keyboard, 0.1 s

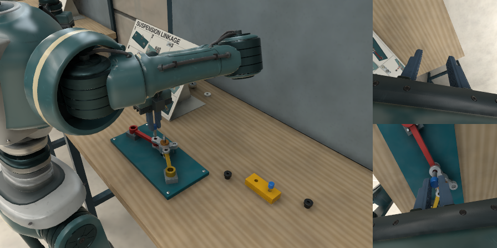R -104 574 786, 0 100 0, 80 0 60, 14. L -432 409 1011, 0 100 0, -100 0 4, 46. Base. Camera 687, 0 59 81, 100 1 0

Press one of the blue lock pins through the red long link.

R> f1 x14
